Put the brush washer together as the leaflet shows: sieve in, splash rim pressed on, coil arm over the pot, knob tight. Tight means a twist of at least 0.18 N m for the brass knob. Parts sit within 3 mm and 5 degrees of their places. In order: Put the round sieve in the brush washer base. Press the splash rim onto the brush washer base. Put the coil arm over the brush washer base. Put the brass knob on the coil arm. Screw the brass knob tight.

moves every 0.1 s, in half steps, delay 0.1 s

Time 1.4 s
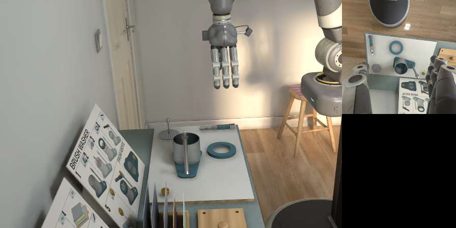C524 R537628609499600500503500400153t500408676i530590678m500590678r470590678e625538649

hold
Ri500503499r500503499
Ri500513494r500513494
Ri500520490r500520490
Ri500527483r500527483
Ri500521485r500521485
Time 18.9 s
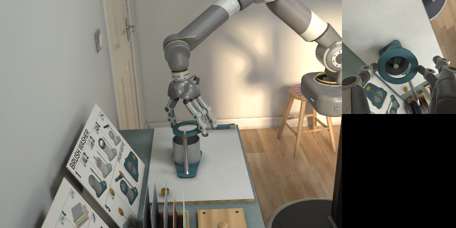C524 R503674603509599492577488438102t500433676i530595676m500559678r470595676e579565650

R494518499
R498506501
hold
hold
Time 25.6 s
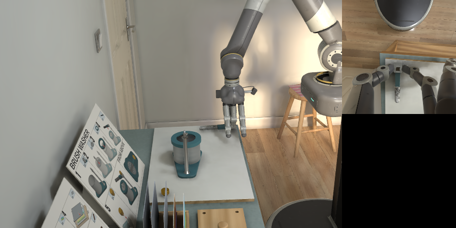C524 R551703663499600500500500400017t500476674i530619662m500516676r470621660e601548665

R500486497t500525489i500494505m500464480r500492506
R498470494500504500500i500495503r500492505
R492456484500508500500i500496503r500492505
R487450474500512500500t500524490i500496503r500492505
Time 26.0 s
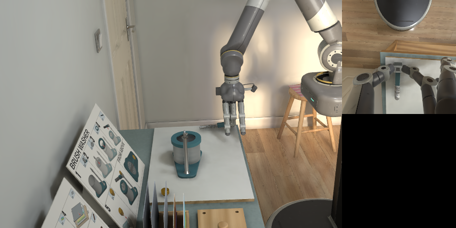C524 R551699662499600500498500400015t500477674i530610669m500515676r470610668e603547664

R484458474500514500500i500495503r500492505e524486475
R486472480500512500500i500499501r500492505
R493486488i500500499r500492504
R497496497500502500500i500499501
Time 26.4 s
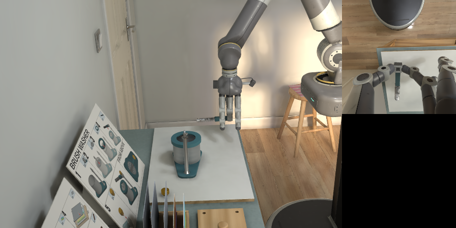C524 R548691656499600500489500401015t500477674i530607671m500515676r470600674e609543660

hold
R500500500i500496502r500497501
R497496497500502500500i500501499
R492480484500510500500
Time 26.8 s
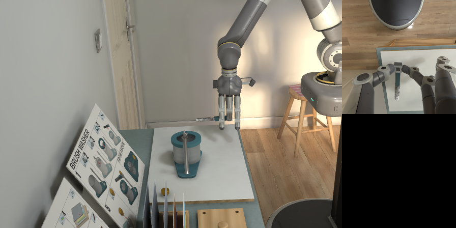C524 R548690656499600500488500401015t500477674i530602674m500515676r470595676e609543659

R479462465500518500500
R467452444502528499500
R458448429503538500500
R453452423501542502500
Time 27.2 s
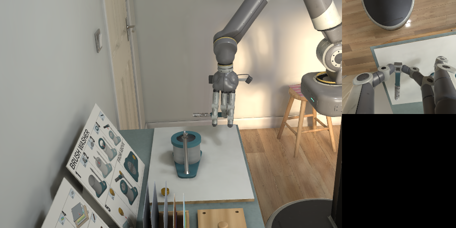C524 R542682647499600501471501404015t500477674i530602674m500515676r470594676e611542656

R453456423501544502500
R450458422501544502500
R450458419501544502500
R452460418500544500500
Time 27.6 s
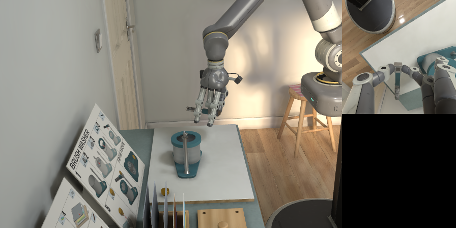C524 R531672629499600503440501420015t500477674i530602674m500515676r470594676e609543649

R450460419500544503500
R449462418500544503500
R450466417501544502500
R449470418503544503500
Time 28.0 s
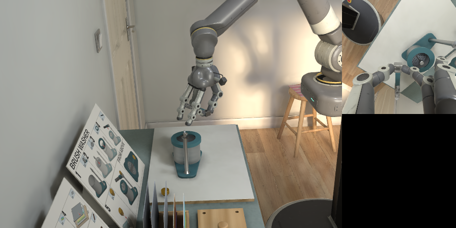C524 R520663610499600504416501446015t500477674i530602674m500515676r470594676e603547641

R447470419501544504500
R450472419500546503500
R451476421500546503500
R453486420501544504500
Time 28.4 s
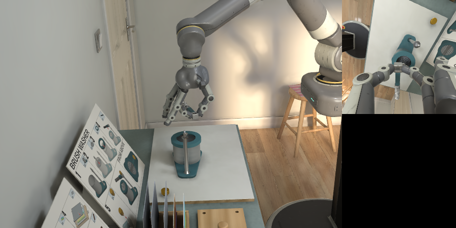C524 R509656592500600505402501479015t500477674i530602674m500515676r470594676e595555630

R458496426501540504500
R470510447500528503500
R483520473500514503500
R492514491
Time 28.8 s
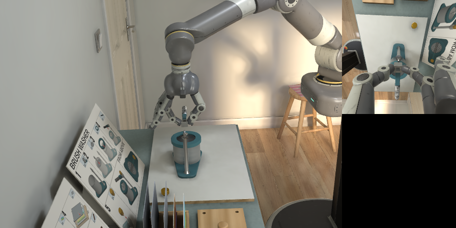C524 R500657578499600507400499505015t500477674i530602674m500515676r470594676e587567619

hold
R501498502498500501500
hold
hold
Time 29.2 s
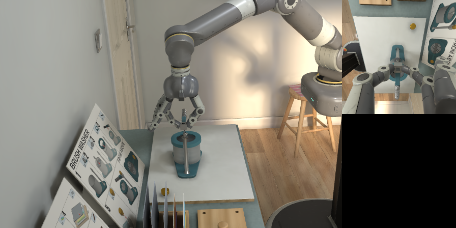C524 R500658577498600506400498506015t500477674i530602674m500515676r470594676e586568618

R500508500503500500500
R502514499506498498500
R502514496
R500512497
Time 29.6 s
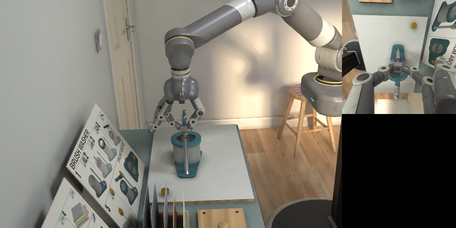C524 R500660577499600508400499506015t500477674i530602674m500515676r470594676e586569617

R501510502501500502500m500463479
R501510502
R500508500
R500508500
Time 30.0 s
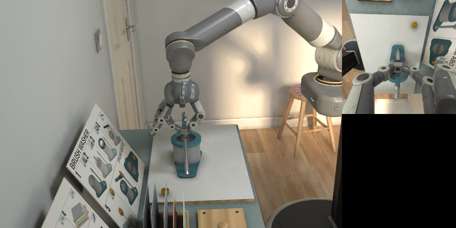C524 R500662577499600509400498506015t500477674i530602674m500515676r470594676e586570616

R500508500
R500508500
hold
R500500500
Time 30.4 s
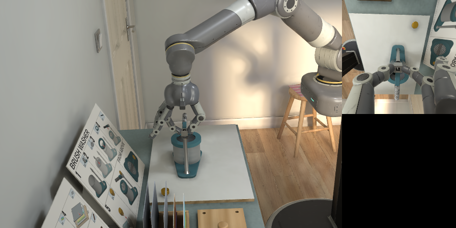C524 R500664577499600509400498506015t500477674i530602674m500515676r470594676e585570616

hold
hold
R500504500
R498510501497498500500
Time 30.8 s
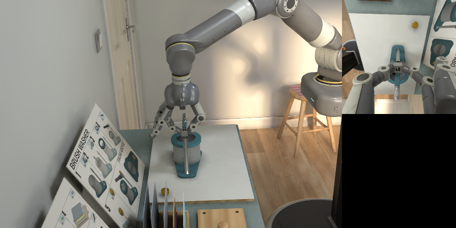C524 R500664577499600509400498506015t500477674i530602674m500515676r470594676e585570616

R497512500497496500500
R496508501
R496506501
R496504501t500518493i500504497m500471485
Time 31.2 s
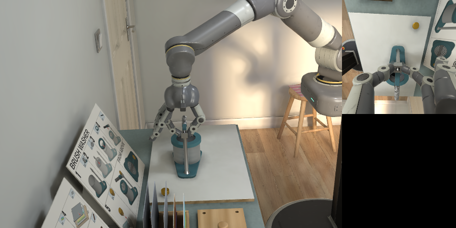C524 R500666577499600508400499504015t500477674i530602674m500515676r470594676e585570617

Rt500506498i500502499m500490496
R496500501t500499500i500501500m500501500
Rt500498500m500502500
Rt500498500m500503500
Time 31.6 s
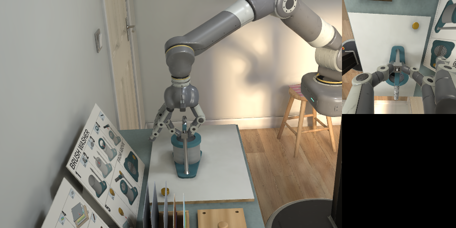C524 R500666577499600508400499504019t500474675i530602674m500516676r470594676e585571617

Rt500497500i500499500m500504500
Rt500494500i500511493m500510501r500514493
Rt500493501i500514490m500510502r500517491
Ri500513491r500517490
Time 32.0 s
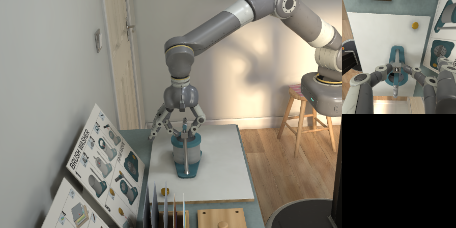C524 R499666577499600508400498504031t500470675i530608670m500523677r470602673e585571617

R499486498500502500500t500500501i500511492m500504501r500516489
R497462493498508501500i500510492r500513490
R489462480497524503500r500509493
R477484465495544507500r500505496
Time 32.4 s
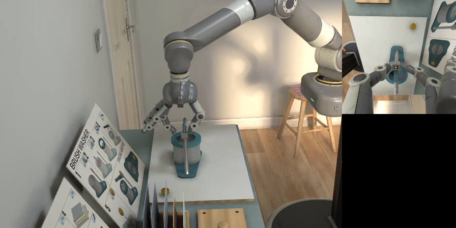C524 R499661576498600507400497509038t500468676i530622660m500529678r470621660e585570616

R470518450494558508500t500496500i500502498m500505500
R470544447492564506500t500496500
R471560449491562508500
R469568453491560508500i500502498
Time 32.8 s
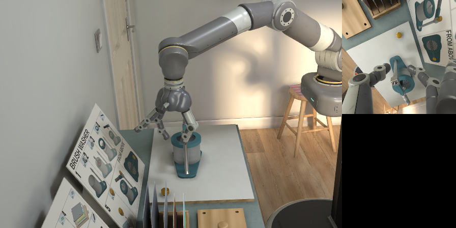C524 R492666565496600504415495552044t500465676i530623659m500533678r470625657e582579610

R468574454489558506500i500503497
R471580454489556506500
R474578459489550506500
R477574465491544505500
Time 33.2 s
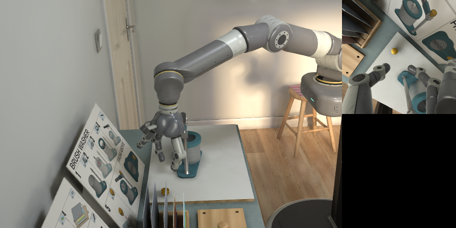C524 R486683555493600500446496584046t500464676i530622659m500534678r470625657e576594603

R481562474493532503500
R489548483494518502500
R495526491497510503500
R499510498
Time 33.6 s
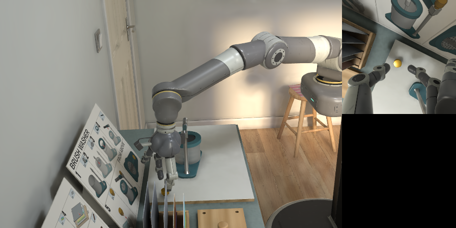C524 R482695549491600497465499594046t500464676i530622659m500534678r470625657e573607600

R500502500498500501500
hold
R498498501
R500508500t500505500i500503497m500495500
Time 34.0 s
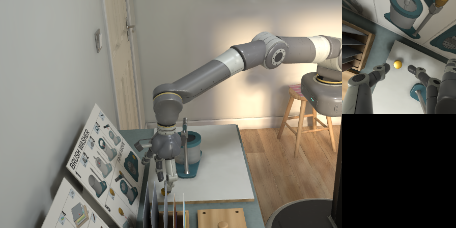C524 R482696549490599497466500594046t500464676i530622659m500534678r470625657e573607600

R500526500
R502536499t500501500m500499500
R499532498t500506499i500501499m500491498r500498501
R499520498t500501500i500503497m500499500r500500499
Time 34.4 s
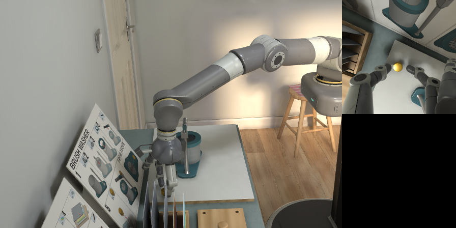C524 R482701549491599497465500594039t500468676i530621660m500530678r470624657e573610600

R500508500t500505499i500502498m500493499r500499501
Rt500499500i500505496m500503501r500502498
hold
Rt500504501i500504497m500497501r500501499
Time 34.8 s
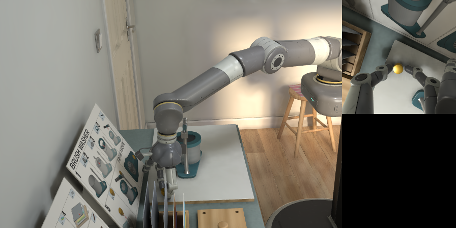C524 R482703549490599497466500594032t500471675i530623659m500526677r470624658e572611600

Rt500504500m500496500
Rt500504500m500495500
Rt500505500m500495500
Rt500505500m500495500
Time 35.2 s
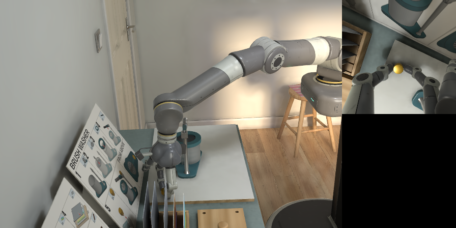C524 R482703549490599497466500594026t500473676i530624658m500523678r470625656e573611600

Rt500499500m500499500
R501494502500498500500t500508497i500499501m500487495r500497503
R504482499500496500500t500516493i500496504m500474488r500493506
R510466500500492500500t500524490i500492507m500466483r500493506
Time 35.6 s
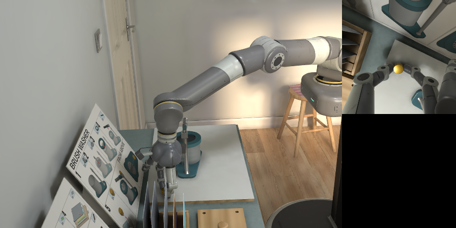C524 R482702549490599497465500594022t500475676i530623659m500520678r470624658e573611600

R518454503500486500500i500491507r500492506
R521452504502482499500i500492506r500492506
R521458504502482499500i500492506r500492506
R514474501502488499500i500492505r500492505
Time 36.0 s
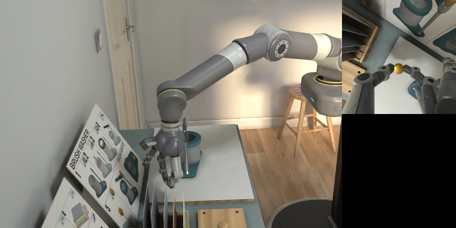C524 R486693549491599496454500589020t500477675i530613667m500519677r470614666e575601600

Rr500492505
R501500502r500492505
Ri500495503r500492505
Ri500494503r500493503
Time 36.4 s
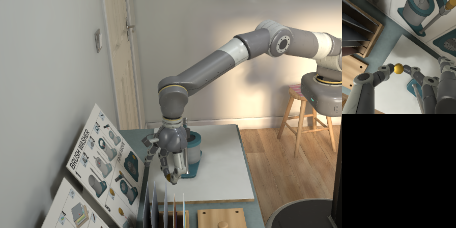C524 R487691549491600496451499587020t500477675i530606671m500519677r470604672e577597601

hold
R500494503500498500500i500496502r500497501
R501470507500492500500i500496502r500497502
R505442516500484500500
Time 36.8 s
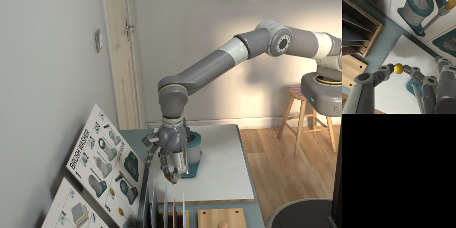C524 R487690550492600496450499586020t500477675i530599675m500519677r470597675e577597601

R514418530502468499500
R521408542502450499500
R524408552502440499500i500498500
R528414557502434499500
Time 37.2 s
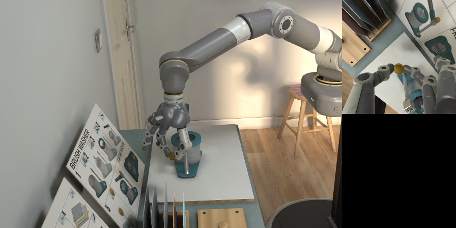C524 R491672557493600494427499568020t500477675i530596676m500519677r470595677e580584607

R528424557503428500500
R530434556503428500500
R530452556502430499500
R527472555502436499500
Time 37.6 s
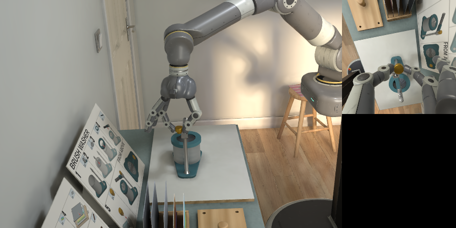C524 R497656570495600492402497520020t500477675i530595676m500519677r470595677e586568619

R517498540502456499500
R508518519500476500500
R502520506
hold
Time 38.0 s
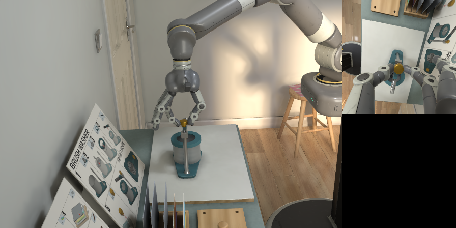C524 R501656577497600491401496490020t500477675i530595676m500519677r470595677e588562627

R501498502502500499500
hold
hold
R498510501500500497500
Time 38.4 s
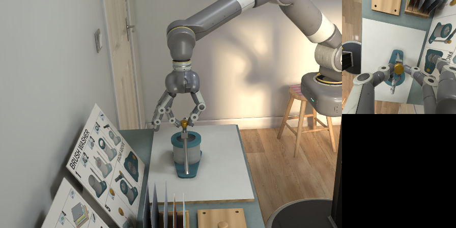C524 R501656577498600492401497490020t500477675i530595676m500519677r470595677e588562626

R498520501499500496500
R497518500499500496500
R500508500
R501504502
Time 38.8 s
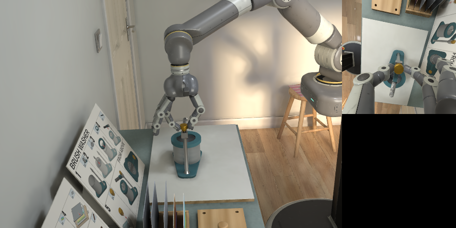C524 R501660577500600491401500490020t500477675i530595676m500519677r470595677e586565626

R500506500
R500506500
R500504500
hold
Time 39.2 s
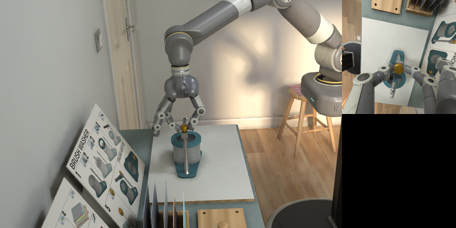C524 R501660577500600491401499490020t500477675i530595676m500519677r470595677e585565626

hold
R499504498500522500500
R500504500500548500500
R500504500500572500500
R500502500500588500500
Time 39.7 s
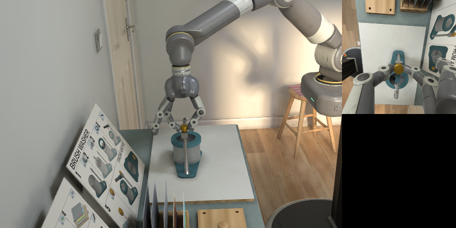C524 R501661577499600491400499508020t500477675i530595676m500519677r470595677e587564625

R500502500502596499500
R500502500502598499500
R500502500503598497500
R500502500503600495500
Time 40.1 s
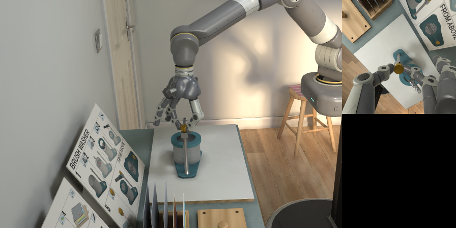C524 R501661577494600495430500572020t500477675i530595676m500519677r470595677e592562619

R500502500502600493500
R500502500501600494500
R500502500501602494500
R499504498499602493500
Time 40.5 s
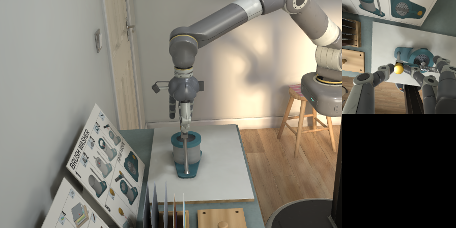C524 R500661577496600500501500600020t500477675i530595676m500519677r470595677e593566611

R500504500498600494500
R500504500497600497500
R502504499499602498500
R502502499500598500500t500519493m500471487r500500499
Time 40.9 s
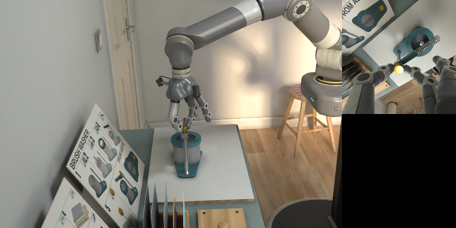C524 R500661578500600500572500569020t500477675i530595676m500519677r470595677e593570606

R502502499500564500500t500508498m500487496r500500499
R502500499500524500500t500499500m500501500r500501500
Rt500498500m500502500r500501500
Rt500498500m500503500
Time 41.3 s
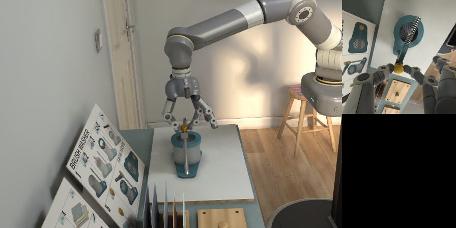C524 R501660578500600500597500526022t500475676i530595676m500520678r470595676e595572602

Rt500497500m500503500
Rt500497500i500502499m500504500r500501499
hold
R500498500500498500500i500513493m500503500r500514493
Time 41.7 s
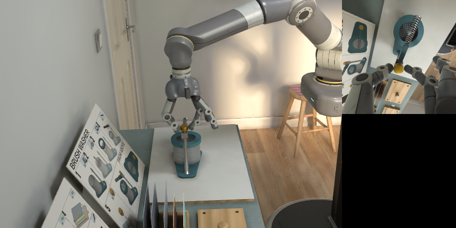C524 R501661577500600500596500527029t500472676i530595676m500524678r470595676e595572602

R498496501500486500500t500499500i500520489r500520488
R497494500498470501500t500499500i500517490r500518489
R497496500498442501500i500513491m500501500r500514490
R500498500500414500500t500499500i500510492r500510492
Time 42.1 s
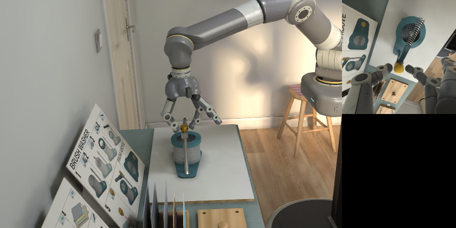C524 R500660577500600500593500538033t500471676i530613666m500527678r470614666e594571603

R498498501500400500500i500508494
R500500500500396500500i500505496r500503497
R500500500500396500500r500503497
R500498500500396500500
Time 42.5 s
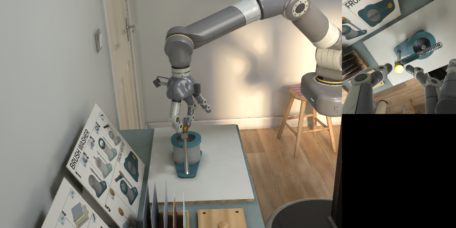C524 R500660577500600500543500590035t500470676i530625657m500528678r470622660e592569608

R500498500500398500500i500503497r500505496
R500500500499398498500
R500500500499396498500r500502498
R500500500500396500500
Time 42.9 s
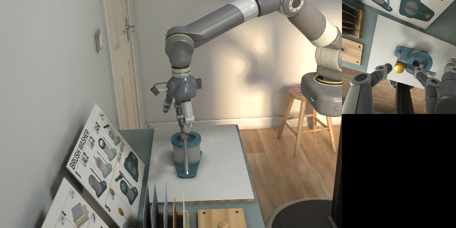C524 R501660577501600500464500593035t500470676i530622659m500528678r470624657e589568614

R503498500500398500500
R503498500500396500500
R501500502500396500500
R500500500500398500500
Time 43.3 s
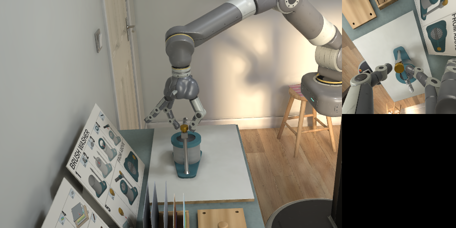C524 R501660577500600501407500538035t500470676i530622659m500528678r470625657e587566619

R498500501500398500500
R498500501500396500500
R498500501500396500500
R500500500500398500500
